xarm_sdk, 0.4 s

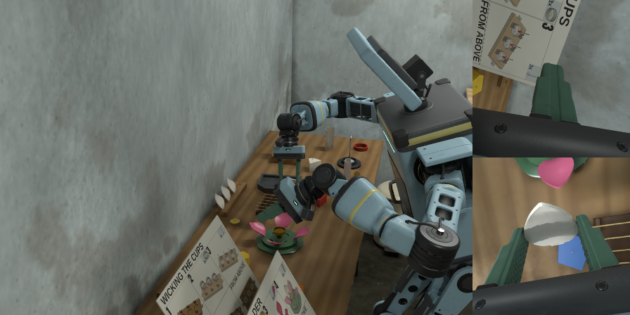R 437 -238 179, 0 38 -92, 97 -21 -9, 51. L 531 333 341, 82 -7 -57, 56 -4 82, 0. Base. Camera 516 1651 1096, 6 -91 -40, -100 -5 -2
right.set_servo_cartesian([436.8, -238.0, 178.8, -174.6, -22.0, 75.8])
right.set_gripper_position(396)
left.set_servo_cartesian([530.8, 332.8, 341.2, 124.5, 0.4, 85.1])
left.set_gripper_position(0)
base.move(0.0, 0.0, 0.0)

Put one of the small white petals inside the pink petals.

right.set_servo_cartesian([436.9, -137.3, 164.5, -175.6, -33.3, 103.3])
right.set_gripper_position(322)
left.set_servo_cartesian([531.0, 332.8, 340.7, 124.5, 0.4, 85.1])
